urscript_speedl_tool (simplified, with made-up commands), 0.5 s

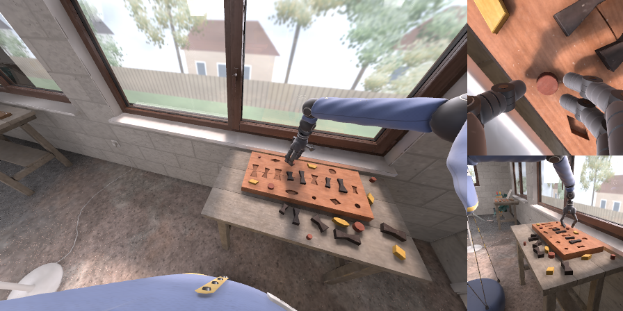R 374 715 674, -1 100 -1, -79 -1 -61, 45, tips 0 -36 176, 15 32 178, -15 31 178. Base. Camera 791, 0 71 71, 100 0 0

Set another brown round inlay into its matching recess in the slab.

speedl(in_tool([0.181, -0.149, -0.022, 0.00, 0.00, 0.00]), a=5)
rq_move(178)
set_thumb([0.000, 0.003, 0.000])
set_index([0.000, 0.000, 0.000])
set_middle([0.000, 0.000, 0.000])
set_base([0.000, 0.000, 0.000])
